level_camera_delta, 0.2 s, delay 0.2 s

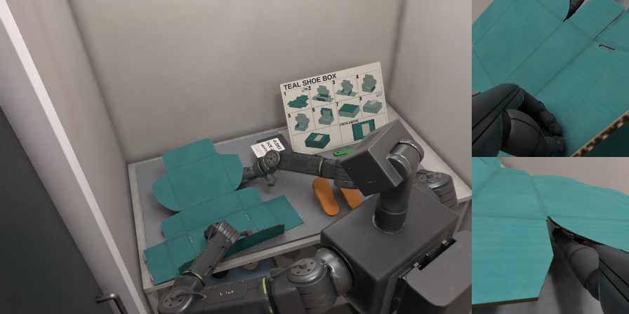R -96 1207 1151, -30 95 1, -95 -30 3, 24, tips 47 87 62, 22 121 81, 4 126 89, -15 122 82, -33 103 72. L -154 1174 888, -3 100 5, 40 6 -91, 4, tips 13 -32 105, 17 -48 105, 3 -48 105, -10 -48 103, -23 -50 92. Base. Camera 1203, -6 67 74, 100 9 0

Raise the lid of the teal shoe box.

R494493501506499509501t500500500m500503496r500500500l500500499 L500507499500500500509t501509501i500500500m500500500r500500500l500500500 B500500500
